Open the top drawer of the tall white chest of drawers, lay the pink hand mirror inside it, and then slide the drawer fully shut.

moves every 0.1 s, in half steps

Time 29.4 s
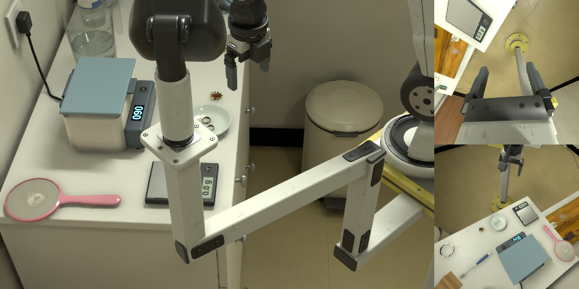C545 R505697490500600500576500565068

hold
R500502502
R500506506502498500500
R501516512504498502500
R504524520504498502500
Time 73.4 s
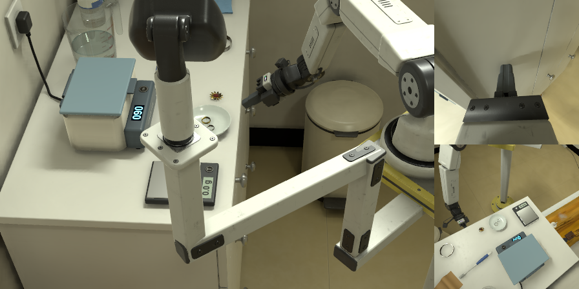C545 R505781567422562506562579495000

R542488499
R550486496
R552482494
R554480494500500500540
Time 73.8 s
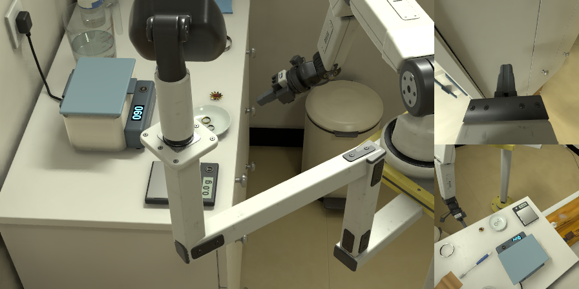C545 R515778566422562506562579496000

R556474492500500500540
R556470492500500500540
R552468494500500500534
R548470496
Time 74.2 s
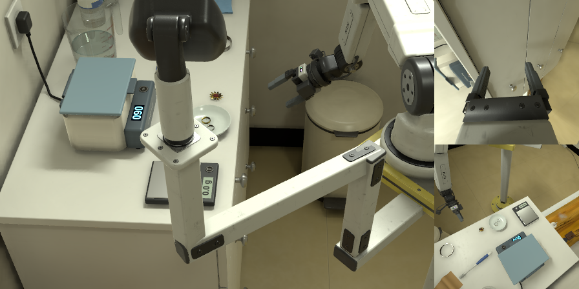C545 R526772564421562506562579496068

R542472497
R534476497
R524482500
R516490501
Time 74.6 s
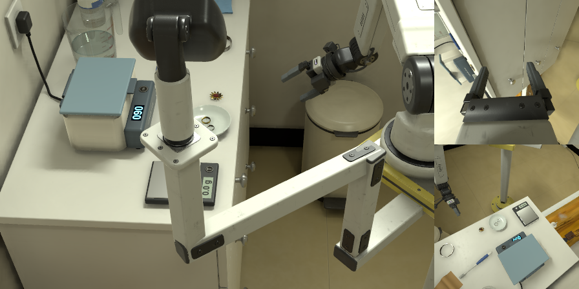C545 R534767564421562506561579496068

R508494501
hold
R500500500
hold
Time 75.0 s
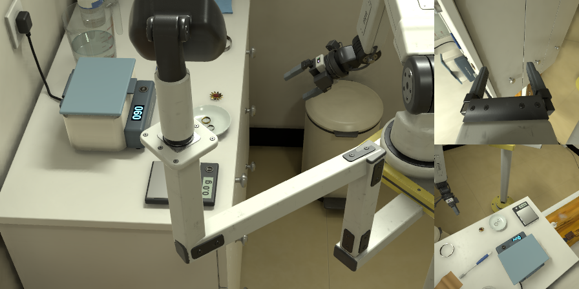C545 R535766564421562506561579495068

hold
hold
hold
hold
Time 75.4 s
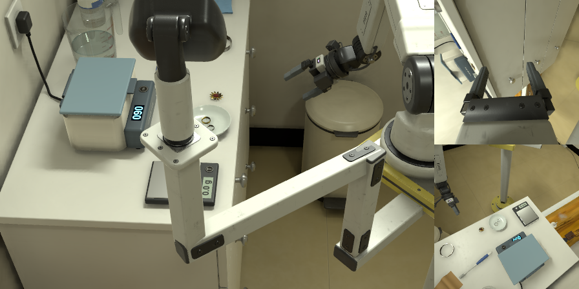C545 R535766564421562506561579496068

hold
hold
hold
hold
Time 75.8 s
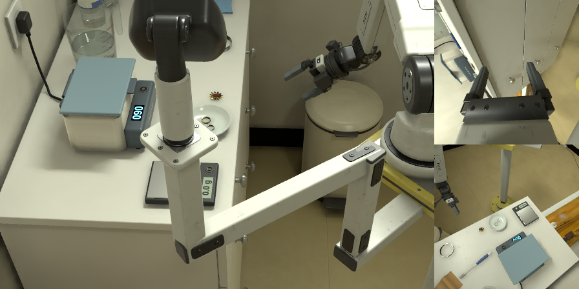C545 R535766564421562506561579496068

done
